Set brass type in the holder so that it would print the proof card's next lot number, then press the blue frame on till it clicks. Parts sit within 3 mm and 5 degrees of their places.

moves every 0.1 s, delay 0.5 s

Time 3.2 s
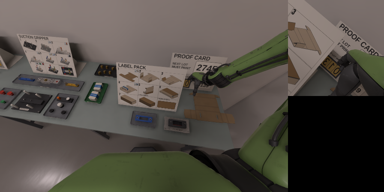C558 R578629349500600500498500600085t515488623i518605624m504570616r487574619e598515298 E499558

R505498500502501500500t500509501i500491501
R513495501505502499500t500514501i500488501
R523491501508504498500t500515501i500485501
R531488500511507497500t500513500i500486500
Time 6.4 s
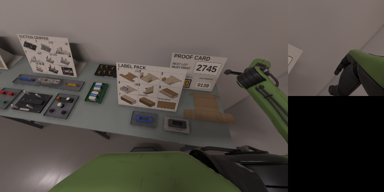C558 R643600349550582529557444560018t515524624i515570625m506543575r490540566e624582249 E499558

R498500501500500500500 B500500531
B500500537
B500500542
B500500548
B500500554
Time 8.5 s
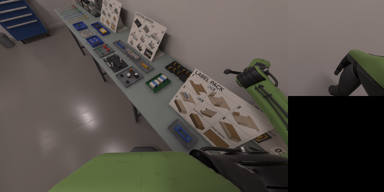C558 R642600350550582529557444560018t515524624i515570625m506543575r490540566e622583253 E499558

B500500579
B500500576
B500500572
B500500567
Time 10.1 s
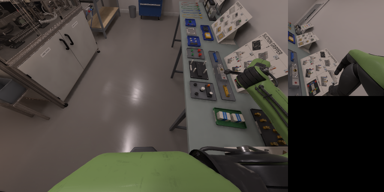C558 R642600350550582529557444560018t515524624i515570625m506543575r490540566e623582250 E499558

B517500476
B527499462
R501502502 B537498450
B545498440
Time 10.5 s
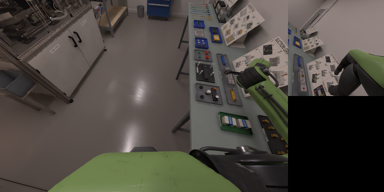C558 R642600349550582529557444560018t515524624i515570625m506543575r490540566e624582248 E499558

R501501501500500500500 B551497433
B555496427
B558496424
B558496425
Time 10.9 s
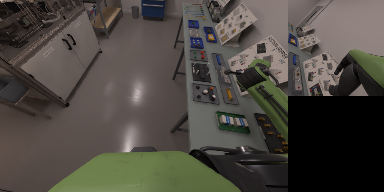C558 R643600350550582529557444560018t515524624i515570625m506543575r490540566e624582249 E499558

B556496426
B552496431
B547497439
B540498449
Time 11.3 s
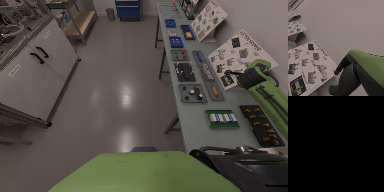C558 R643600349550582529557444560018t515524624i515570625m506543575r490540566e625581248 E499558

B532498460
B522499472
R499498498 B511499487
R498498499
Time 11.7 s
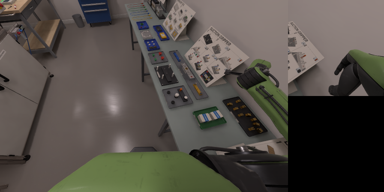C558 R643601349550582529557444560018t515524624i515570625m506543575r490540566e624581248 E499558

hold
hold
R500500500
hold
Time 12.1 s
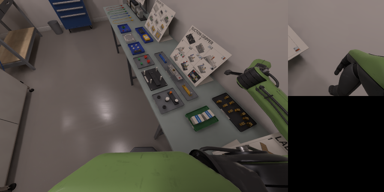C558 R643601349550582529557444560018t515524624i515570625m506543575r490540566e624581247 E499558

hold
hold
hold
hold
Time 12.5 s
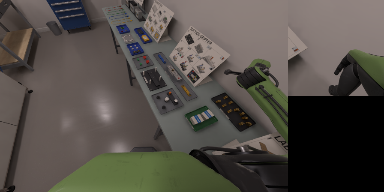C558 R642600350550582529557444560018t515524624i515570625m506543575r490540566e624582249 E499558

hold
R503505498501503502500 B500500500
R507510495502507505500
R511516491503510507500
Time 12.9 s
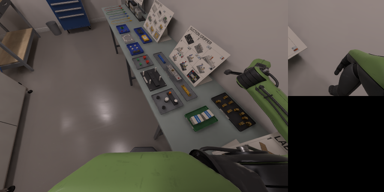C558 R642600349550582529557444560018t515524624i515570625m506543575r490540566e624582249 E499558

R513521489504513509500
R514524489505514510500
R514523489505514509500
R511519491504511507500
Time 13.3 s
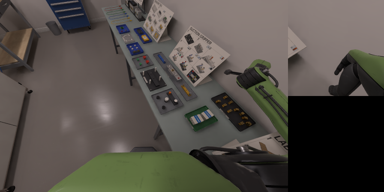C558 R644602348548583528562445556018t515524624i515570625m506543575r490540566e624583249 E499558

R507513493502507504500
R503506496501504502500
hold
hold
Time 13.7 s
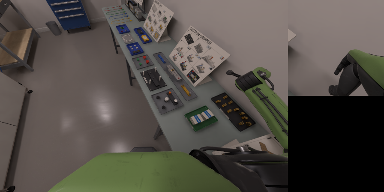C558 R649611344543587525576451542018t515524624i515570625m506543575r490540566e622586248 E499558

hold
hold
hold
R499499501
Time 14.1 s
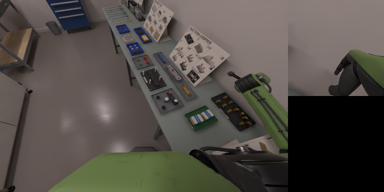C558 R651616342540589524583454532018t515524624i515570625m506543575r490540566e621588248 E499558

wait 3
R500498500
R500492500e500492500
R500484500e500484500
R499477500e501478500
R499472499e501476501
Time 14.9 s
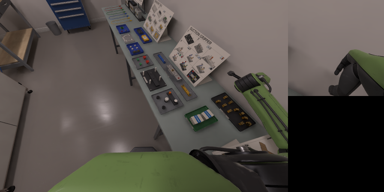C558 R651616342540589524583454532018t515524624i515570625m506543575r490540566e621588248 E499558

R500473499e501476500
R501477499e501477500
R501477500e500477500
R500477500e500477500
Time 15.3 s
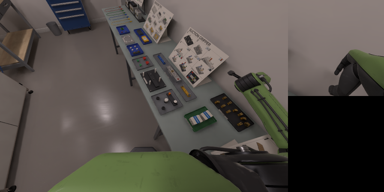C558 R651615342540589524583454532018t515524624i515570625m506543575r490540566e621588248 E499558

R499479499e500478499
R499486499e500481498
R500493500e500490499
hold
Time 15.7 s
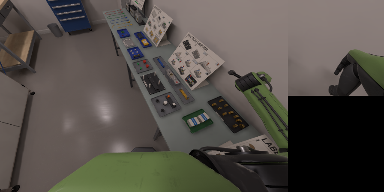C558 R651614342540588524583454532018t515524624i515570625m506543575r490540566e621588249 E499558

hold
hold
hold
B501500499
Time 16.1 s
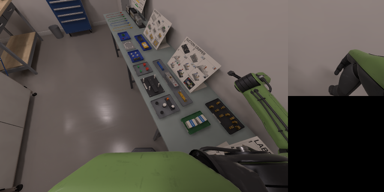C558 R651615342540589524583454532018t515524624i515570625m506543575r490540566e621589248 E499558

B508500491
B517500480
B521500476
B514500485
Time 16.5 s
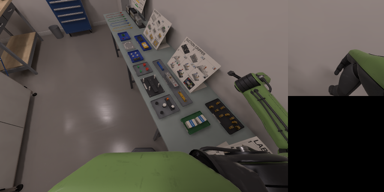C558 R651616342540589524583454532018t515524624i515570625m506543575r490540566e621588248 E499558

hold
R499498496
hold
hold
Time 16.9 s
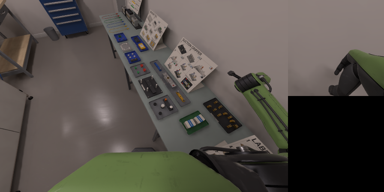C558 R651615343540588524583454532018t515524624i515570625m506543575r490540566e621588249 E499558

hold
hold
hold
hold
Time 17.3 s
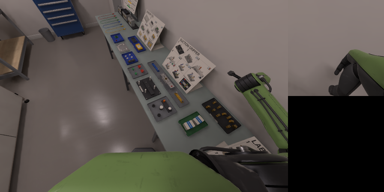C558 R651615342540589524583454532018t515524624i515570625m506543575r490540566e621588249 E499558

hold
hold
R503506498501503502500
R506512495502507504500
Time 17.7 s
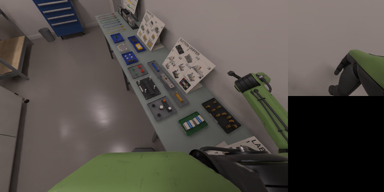C558 R651616342540589523583454533018t515524624i515570625m506543575r490540566e621588248 E499558

R508518491503510506500
R510522488505513507500
R511525486505515507500
R511526486505515507500
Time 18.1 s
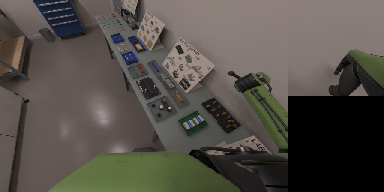C558 R651616342540589524583454532018t515524624i515570625m506543575r490540566e621588248 E499558

R510526486506516507500
R510526485506516506500
R509527484505516506500
R509527484505516506500
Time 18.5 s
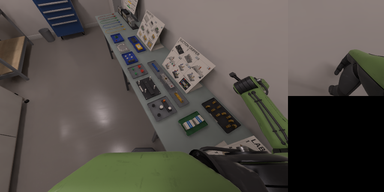C558 R656625337535591522592462512018t515524624i515570625m506543575r490540566e619593248 E499558

R508526484505516505500
R507526484505516504500
R506527483506517504500
R505527483506517504500
